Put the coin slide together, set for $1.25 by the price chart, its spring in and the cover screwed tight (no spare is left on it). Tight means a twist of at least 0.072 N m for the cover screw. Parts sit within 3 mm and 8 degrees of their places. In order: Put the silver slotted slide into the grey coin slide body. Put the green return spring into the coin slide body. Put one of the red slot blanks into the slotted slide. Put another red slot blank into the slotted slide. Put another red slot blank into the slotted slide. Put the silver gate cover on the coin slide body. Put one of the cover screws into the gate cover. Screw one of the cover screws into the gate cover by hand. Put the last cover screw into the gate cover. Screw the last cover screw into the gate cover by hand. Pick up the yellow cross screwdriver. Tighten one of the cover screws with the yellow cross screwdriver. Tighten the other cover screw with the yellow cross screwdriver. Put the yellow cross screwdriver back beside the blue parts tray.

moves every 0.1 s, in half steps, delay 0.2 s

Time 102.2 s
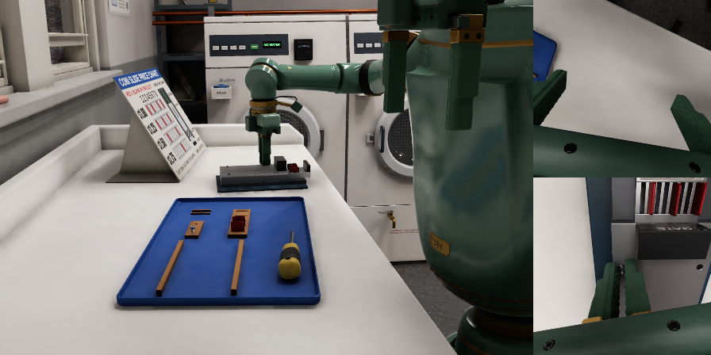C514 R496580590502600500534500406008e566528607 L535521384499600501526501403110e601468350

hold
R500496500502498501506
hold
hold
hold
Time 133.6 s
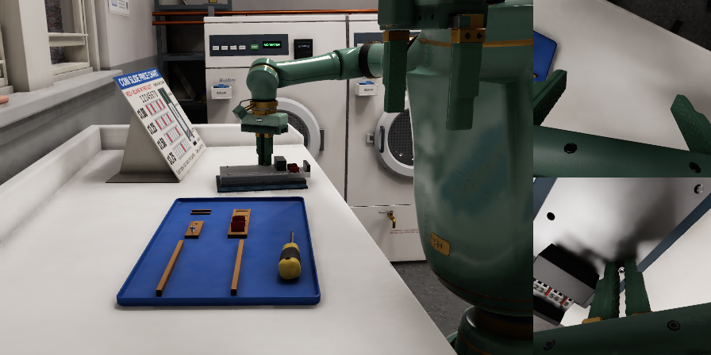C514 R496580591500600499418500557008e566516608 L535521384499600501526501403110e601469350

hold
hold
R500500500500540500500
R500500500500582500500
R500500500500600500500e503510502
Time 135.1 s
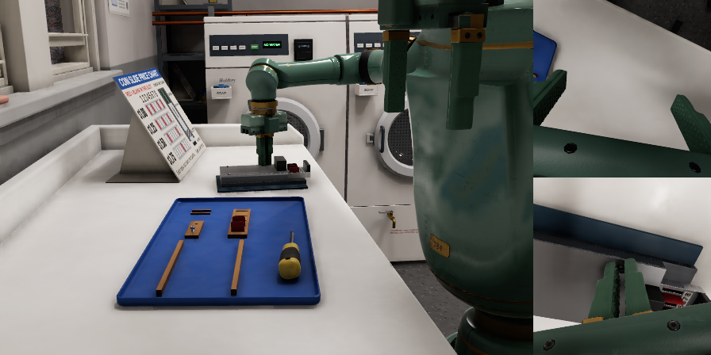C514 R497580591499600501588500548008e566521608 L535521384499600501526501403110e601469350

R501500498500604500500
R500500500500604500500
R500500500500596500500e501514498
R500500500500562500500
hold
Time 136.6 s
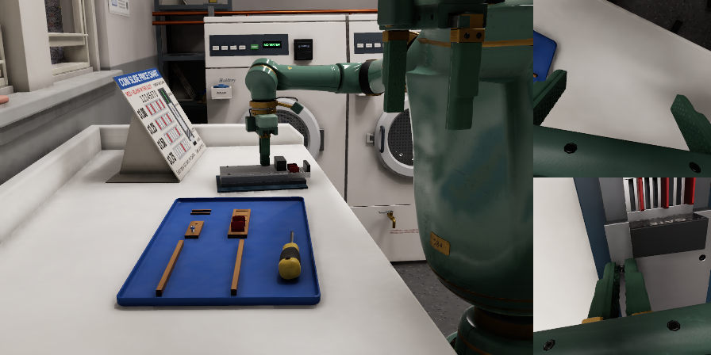C514 R496580590501600501518501402008e567528607 L535521384499600501526501403110e601469350

R501500498498500499509
hold
hold
hold
hold
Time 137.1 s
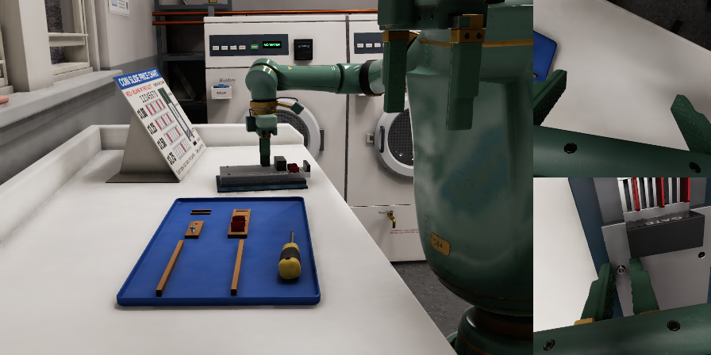C514 R496580590501600500517500401017e567528607 L535521384499600501526501403110e601469350

hold
R496470500500484500500
R492446495500468500500
R488458478500462500500
R486486460500462500500
R485498450500460500500
R486500448502460501500
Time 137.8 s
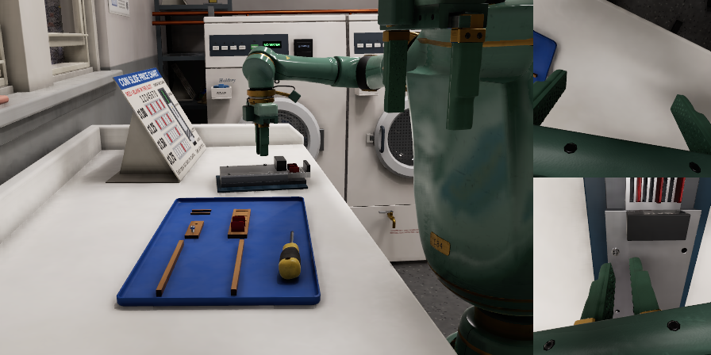C514 R494573587501600500537500407017e564525607 L535521384499600501526501403110e601469350

R486500448500460500500
R486502448500462500500
R486502448500462500500
R486502448499462502500
R486500448497460501500
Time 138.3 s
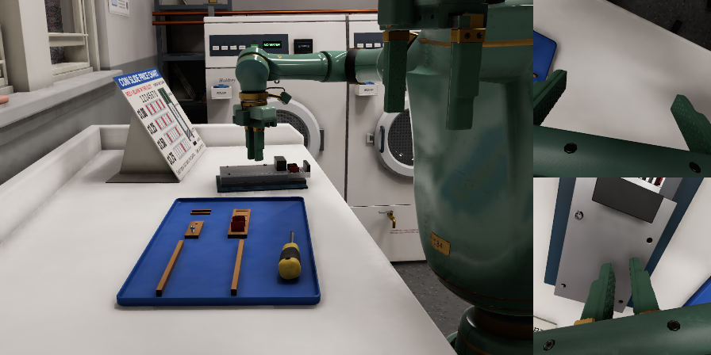C514 R490573573501600502567500426017e556520606 L535521384499600500526501403110e601469350

R486500448500460500500
R485500450500460500500
R485500450499462502500
R485500450499462502500
R486500448500462500500
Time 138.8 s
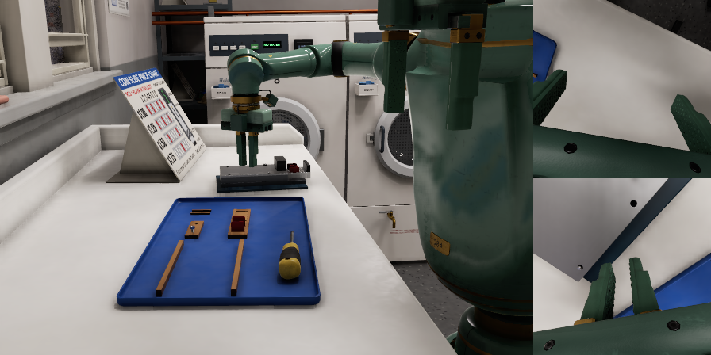C514 R486574560500600502589500455017e545515604 L535521384499600500526501403110e601469350

R484500447500460500500e455476478
R484500447497460501500e456476476
R486500448497460501500e459476476
R486502451500462500500
R483500449499462502500
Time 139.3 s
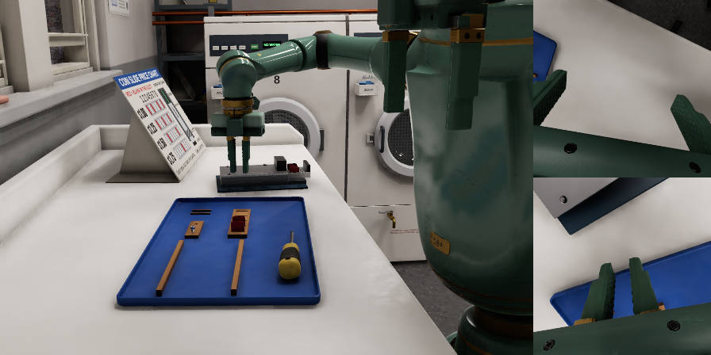C514 R482574546500600501599500489017e534509598 L535522384499600501526501403110e601469350

R484500447499462502500
R486498448499462502500
R486500448500460500500
R484500447500460500500
R484500447500462500500
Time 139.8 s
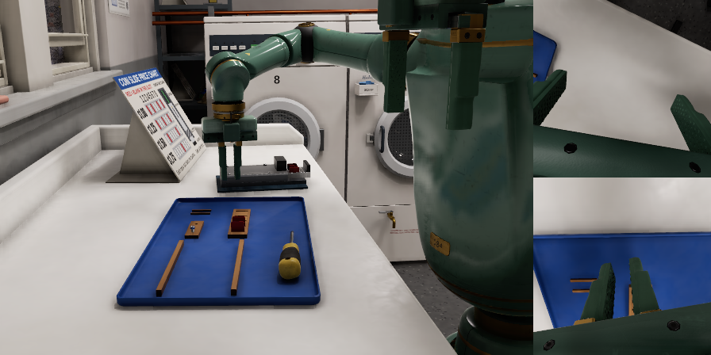C514 R479574534499600501598501520017e523505590 L535521384499600500526501403110e601469350

R486500448499462502500
R486500448497460501500
R485500450497460501500
R485500450500462500500e469488456
R486502448500462500500e472484456
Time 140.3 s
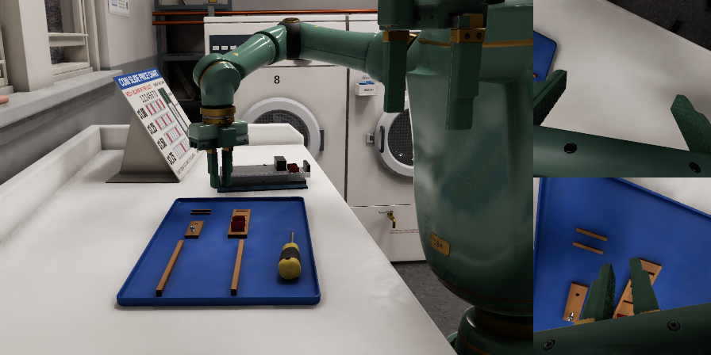C514 R474575519499600500582501557017e513502580 L535521384499600500526501403110e601469350

R484502447499460502500e473488454
R486500448499460502500e474494455
R486500448499462502500e474500452
R486502448500462500500
R485502450500462500500
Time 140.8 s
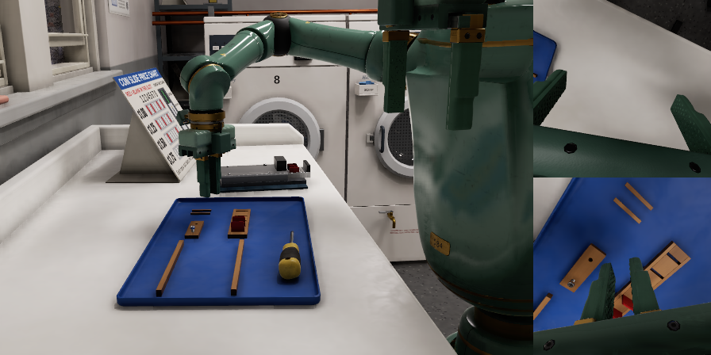C514 R470575506499600500558501582017e505500568 L535521384499600500526501403110e601469350

R485500450499462502500
R485502450499464502500
R488512459499476502500
R491524470
R492530476
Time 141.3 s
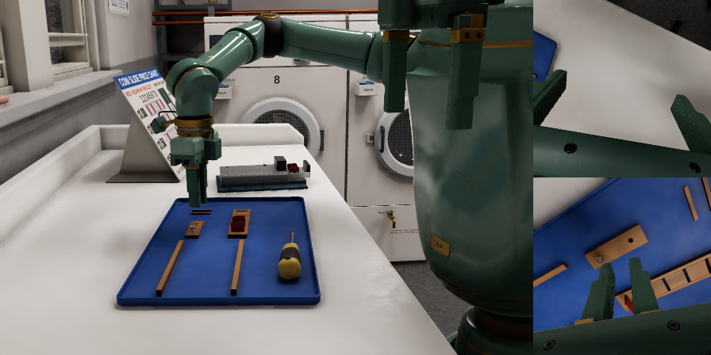C514 R466576494499600500530501595017e499500555 L535521384499600500526501403110e601469350

R492530478
R495518485500500500500
hold
hold
hold
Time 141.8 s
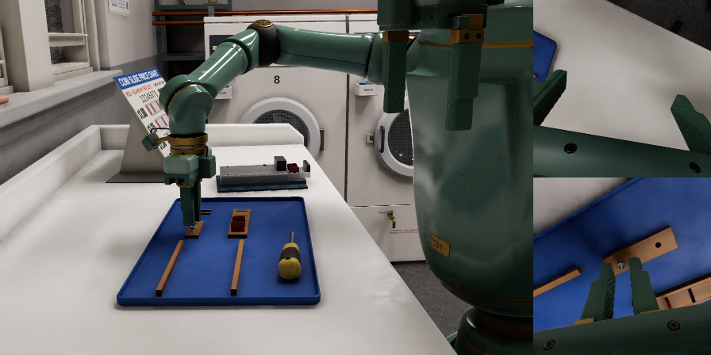C514 R464582488499600499526501597017e497504548 L535522384499600501526501403110e601469350

hold
R500504500
R500510500
R503514499
R503512499500502500500
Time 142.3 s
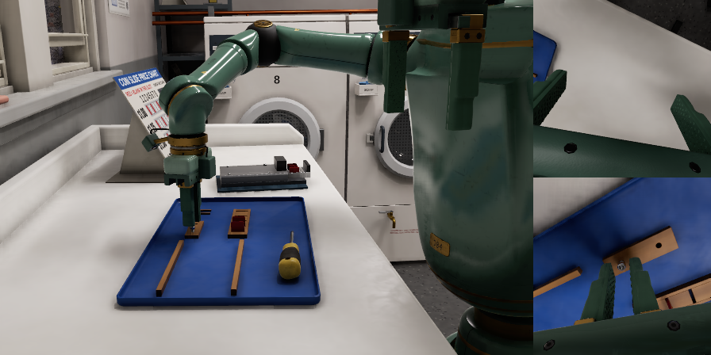C514 R464583488499600499526501597017e497504548 L535521384499600501526501403110e601469350

R501506498
hold
hold
hold
R502500501500500500494
hold
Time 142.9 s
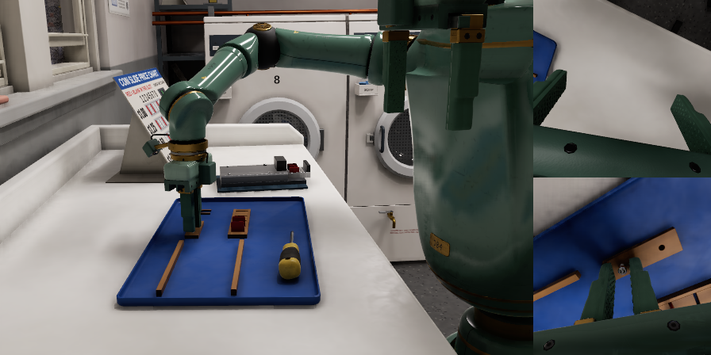C514 R464585487499600499527501596017e496506547 L535521384499600501526501403110e601469350

R502498501500500500497
R500498500
R500498500500500500497
hold
hold
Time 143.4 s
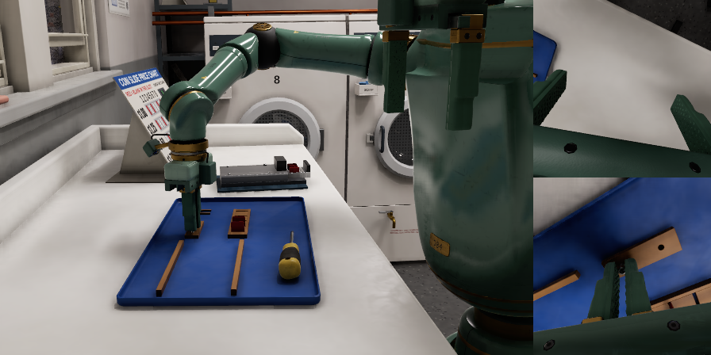C514 R464585487499600499527501596008e496506547 L535521384499600501526501403110e601469350

hold
R500488500
R501474503500496500500
R503454509500484500500
R509444520500470500500
R512458529500464500500
R517484537500462500500
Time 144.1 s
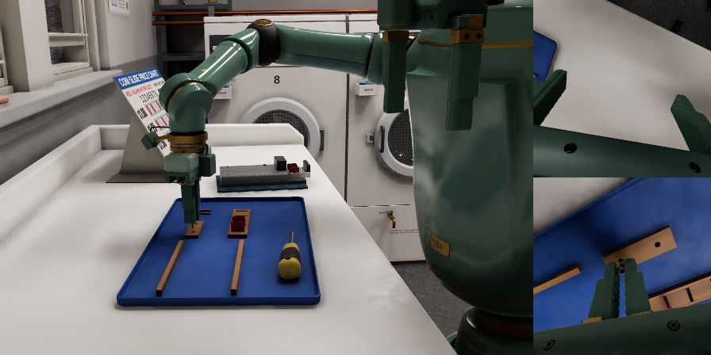C514 R464582488499600499525501597008e497503549 L535521384499600501526501403110e601469350

R517498540500462500500
R517498540500462500500
R520498539501462498500
R520498539501462498500
R517500540500462500500
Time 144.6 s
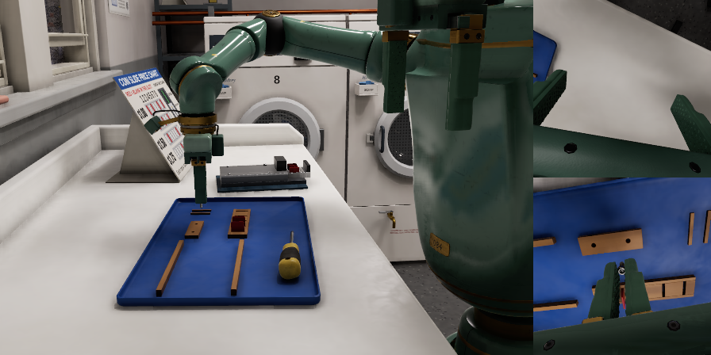C514 R468575497499600499488501599008e501499558 L535522384499600501526501403110e601469350

R517498540500464500500
R517498540500464500500
R518498538500462500500
R518498538500462500500
R518496538501462498500e520492532
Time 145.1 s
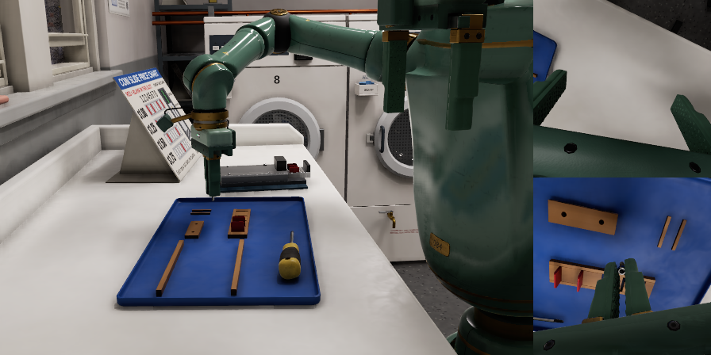C514 R472575508499600498456501590008e506498568 L535521384499600501526501403110e601469350

R519498541501462498500e525490531
R517498540500464500500e524498532
R519500541500464500500e527508536
R517498540502462501500e527514539
R519498541502462501500e528518537
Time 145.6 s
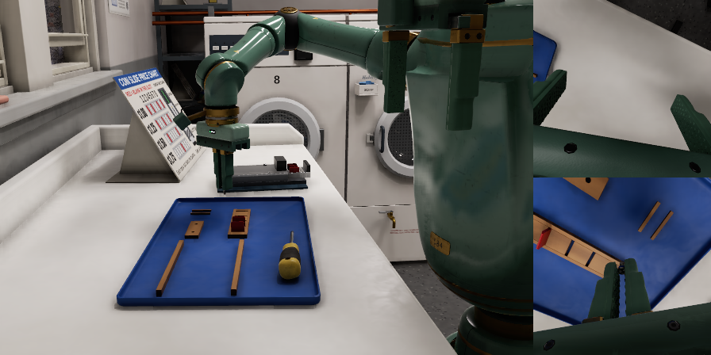C514 R476574517500600498430501571008e512497577 L535521384499600501526501403110e601469350

R518498538500462500500e529516536
R519500541501462498500e529516533
R517498540501462498500e532516535
R517498540500464500500e533520533
R517498540500464500500e533520533
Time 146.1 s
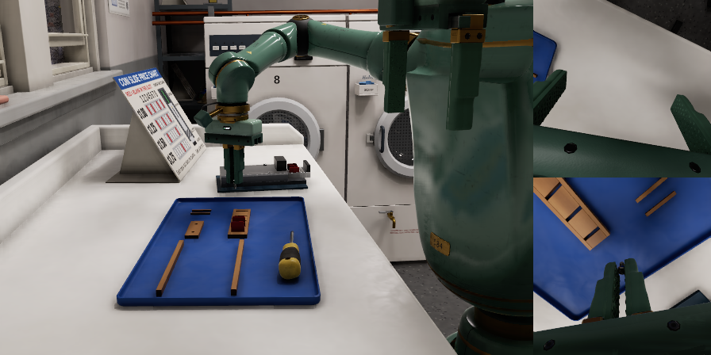C514 R481574528500600498409501541008e520501587 L535521384499600501526501403110e601469350

R517498540500462500500e534520529
R518498538500462500500e536518526
R520498539501462498500e535522523
R519498541503462499500
R517498540502462501500
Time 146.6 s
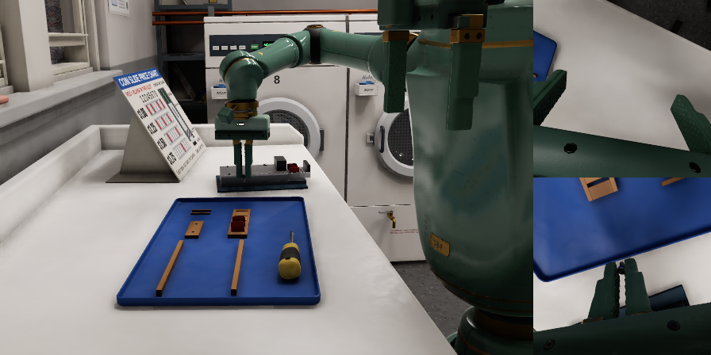C514 R485574538500600498400501508008e529506595 L535521384499600501526501403110e601469350

R517498540500462500500
R519498541500462500500
R519498541501464498500
R517498540501464498500
R517498540500462500500
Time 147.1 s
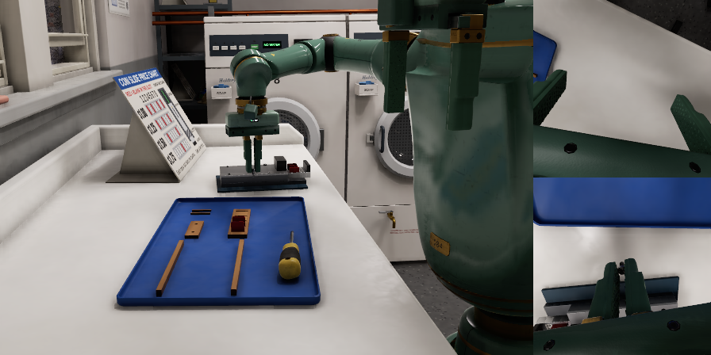C514 R490573549501600499404500473008e540512601 L535521384499600501526501403110e601469350

R518498538500462500500
R518498538502462501500
R518498538503462499500
R517498540501462498500
R517498540500462500500
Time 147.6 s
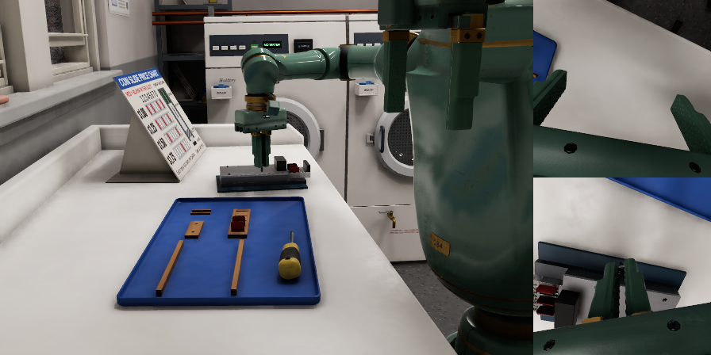C514 R494573559501600499418500443008e550518605 L535521384499600501526501403110e601469350

R517500537500462500500
R510506528501464498500e524516504
R501510520501466498500
R497512515502466501500
R500512514502470501500
